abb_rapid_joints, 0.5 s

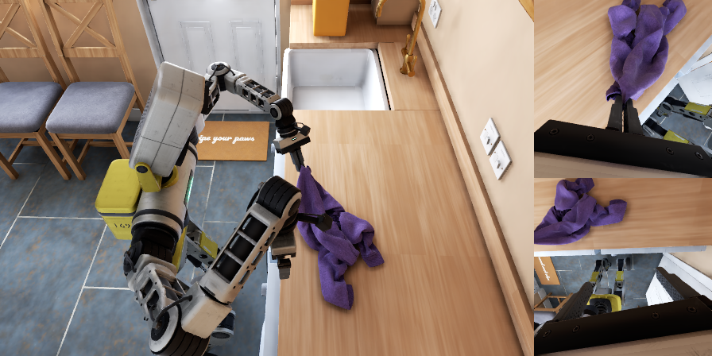R joints 136 48 -95 93 -52 113 -136, 366 -224 1252, -1 9 -100, 16 -98 -9, 110. L joints 89 77 -88 121 99 -58 -15, 421 227 1003, 31 -47 -83, -83 -55 0, 5. Torso joints 418. Base. Camera 387 -644 1998, -6 64 -77, 100 4 -4
T_ROB_R: MoveAbsJ [135.5,48.5,-94.6,93.5,-51.9,113.0,-135.5], vmax, fine, tool0;
T_ROB_R: g_MoveTo 110.0;
T_ROB_L: MoveAbsJ [89.1,77.5,-88.0,121.1,98.9,-57.9,-15.2], vmax, fine, tool0;
T_ROB_L: g_MoveTo 4.6;
Set_torso [417.5];
Set_base [0.0,0.0,0.0];

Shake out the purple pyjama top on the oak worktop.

T_ROB_R: MoveAbsJ [135.5,48.4,-94.6,93.5,-51.9,113.0,-135.6], vmax, fine, tool0;
T_ROB_L: MoveAbsJ [83.5,85.8,-90.2,118.9,100.2,-59.0,-29.5], vmax, fine, tool0;
T_ROB_L: g_MoveTo 3.0;
